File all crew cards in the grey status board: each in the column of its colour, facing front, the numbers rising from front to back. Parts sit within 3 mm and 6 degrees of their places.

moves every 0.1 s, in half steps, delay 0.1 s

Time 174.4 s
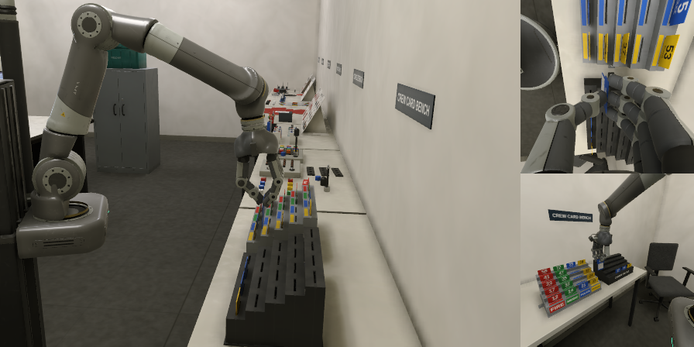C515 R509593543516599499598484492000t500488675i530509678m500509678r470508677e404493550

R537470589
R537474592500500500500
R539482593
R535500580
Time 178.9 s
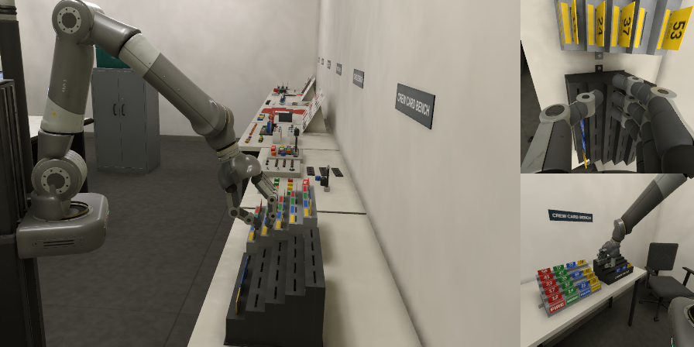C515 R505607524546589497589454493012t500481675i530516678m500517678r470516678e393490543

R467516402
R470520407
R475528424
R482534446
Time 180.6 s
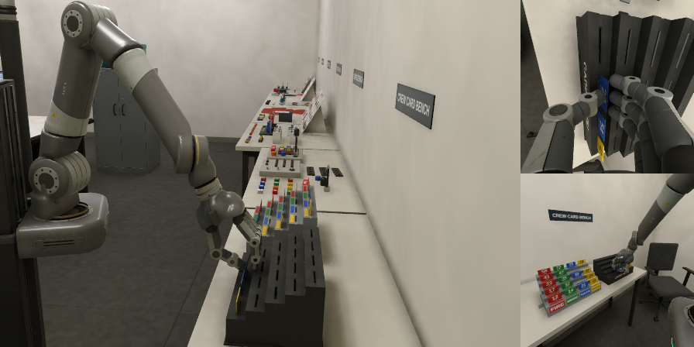C515 R497622500546589496589454493004t500485676i530511678m500512679r470513679e402492537

R500502500501500504500t500503498i500499499m500497498r500496498
R501496501501500510500t500505497i500498498m500498498r500494497
R504488502502500517500t500506496r500497498
R506476500502500526500t500509497i500495499m500495499r500496499e526508525
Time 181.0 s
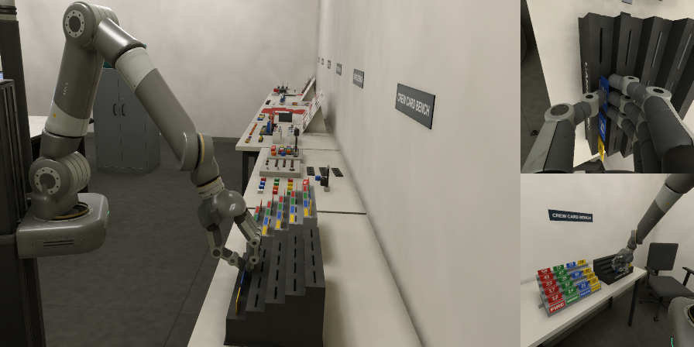C515 R497621500539592497592460493000t500487676i530510678m500510678r470509678e404493538

R507468499502500531500t500509497i500495499
R507460499502500531500t500509497m500495499r500495499
R503454497502502526500t500509496i500495498m500495498
R501448499501502516500t500510496i500495498m500495498r500495498
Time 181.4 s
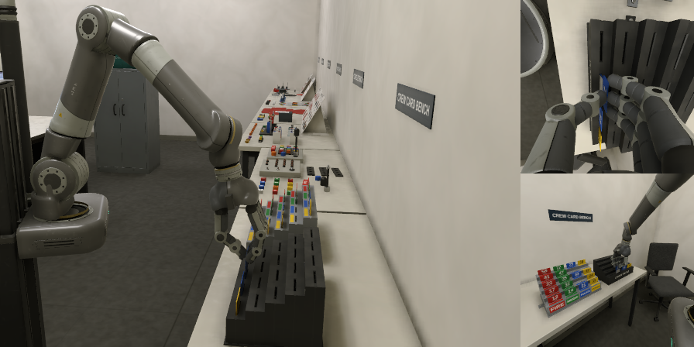C515 R497613500519598499598481492000t500488676i530509678m500509678r470508678e409495542

R503444506
R506450527t500512495i500494498m500494498r500495498
R511460553
R516468578
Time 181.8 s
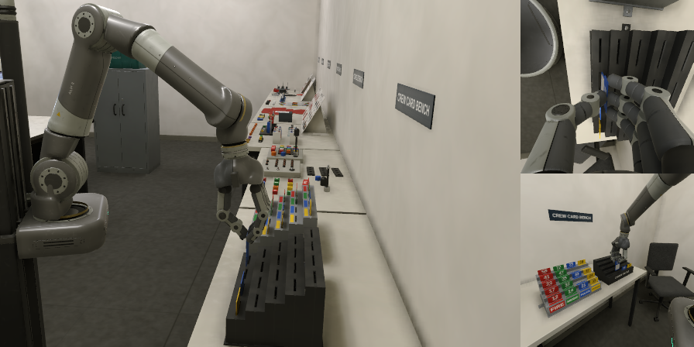C515 R499602506517599499598483492000t500488676i530508678m500508678r470508678e405493544

R519472595
R521474601
R521478604
R521480601
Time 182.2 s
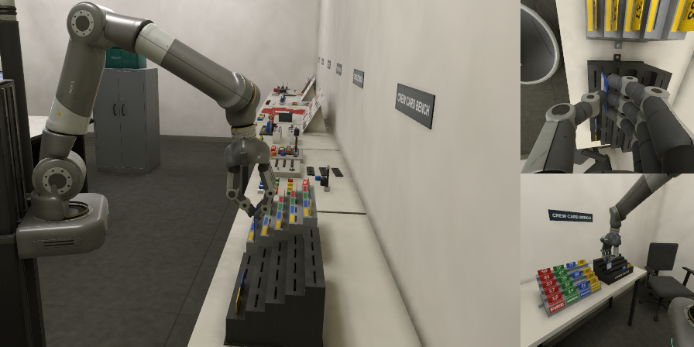C515 R503596528517599498598483492000t500488676i530508678m500508678r470508678e401492548

R521480601
R520480602
R520480602
R520484602
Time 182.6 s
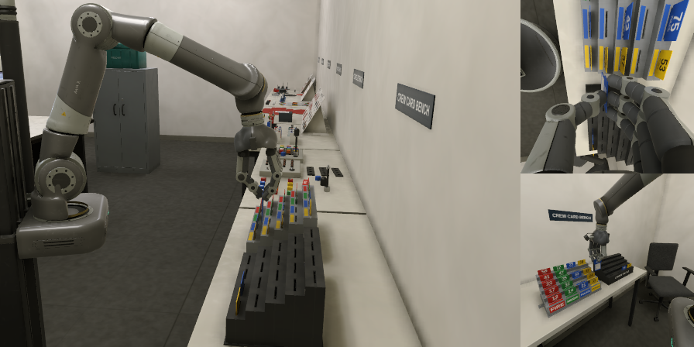C515 R508592551517599498598483492000t500488676i530508678m500508678r470508678e402493552

R521492601501498501500
R520510591
R516528578
R510544554
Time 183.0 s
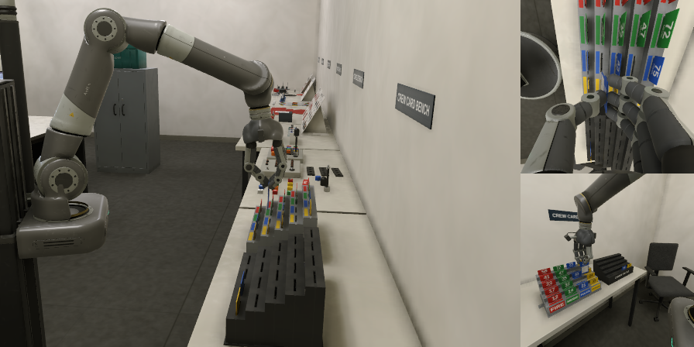C515 R512594571516599498598484492000t500488676i530508678m500508678r470508678e408496559

R506552530
R503546511
R500530503
R499512499
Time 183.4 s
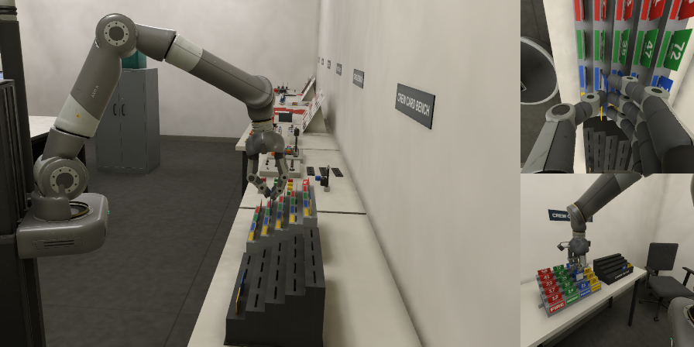C515 R513603575516599499598484492000t500488676i530508678m500508678r470508678e412497562

R499502499
hold
hold
R501510499
R501520499499502499500
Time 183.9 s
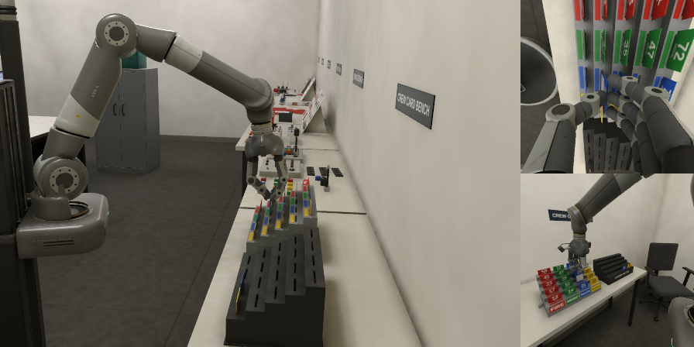C515 R513604575516599499598484492000t500488676i530508678m500508678r470508678e412498562

R501526499499502496500
R499528499500502492500
R496530498499500484500
R494530500498500477500
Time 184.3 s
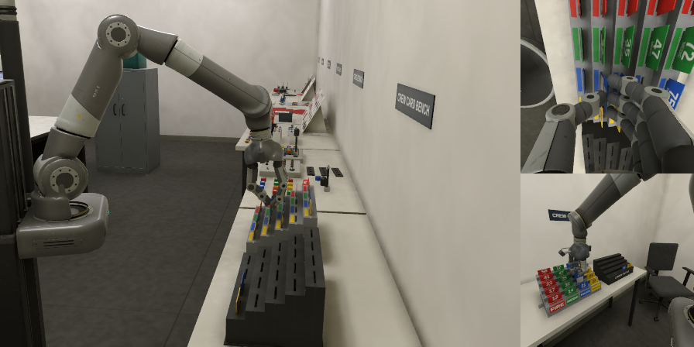C515 R513610575521598498597479491000t500488676i530508678m500508678r470508678e411497563

R493528501498500472500
R496526501498498472500
R497522500498498477500
R497518500499500482500
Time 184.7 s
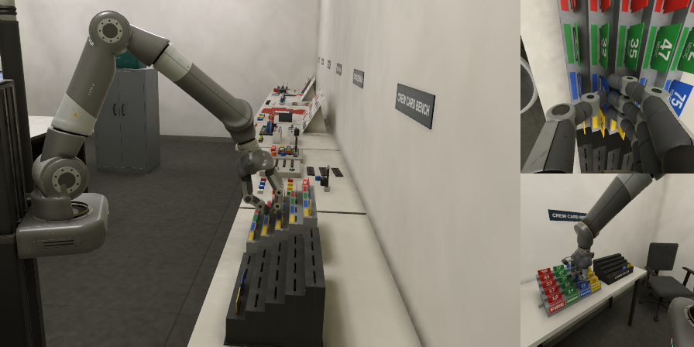C515 R512616575539592497592461493000t500488676i530509678m500509678r470509678e405495563

R497510500499500487500
hold
hold
hold
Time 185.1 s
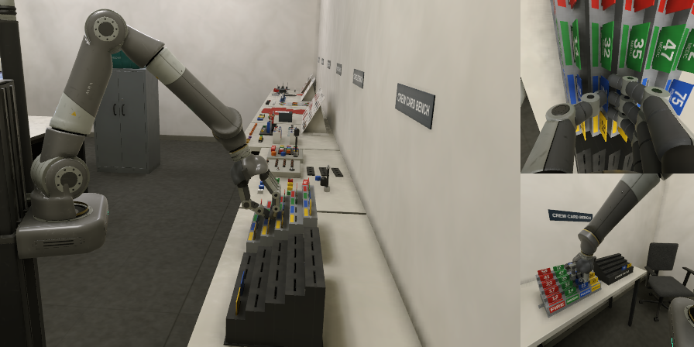C515 R512617575545589497589454493000t500488676i530509678m500509679r470509678e404495564

Rt500508497i500494498m500495498r500496499
R503500500t500503499i500498499m500498499r500499499
R503498500t500499500i500501500m500501500r500501500
R500496500t500498500i500502500m500502500r500502500
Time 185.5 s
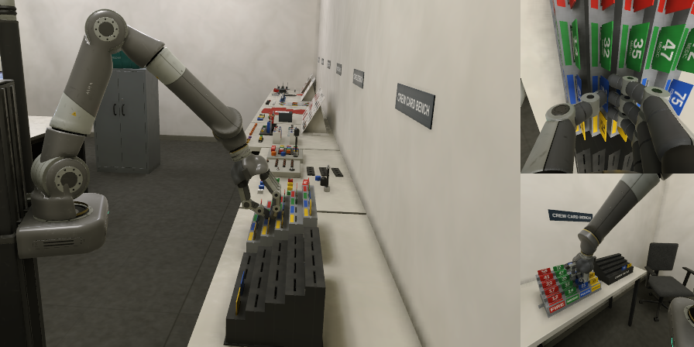C515 R512617575545589496589455493000t500487676i530510679m500510679r470510679e404495564

R500488500500500500500t500497500i500503500m500503500r500503500
R500478497t500496500i500504500m500504500r500504500
R498468483t500494500i500506500m500506500r500505500
R494464464t500496500i500504500
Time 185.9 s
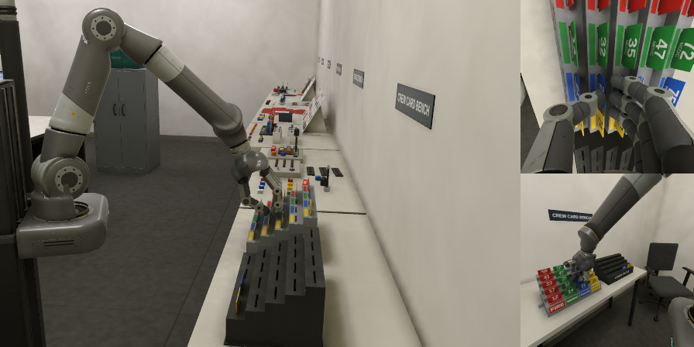C515 R512613574545589496589454493007t500483676i530514679m500514679r470514679e401494561

R488472435t500498500m500502499r500502499
R484482408
R483492395
R482498393i500500499
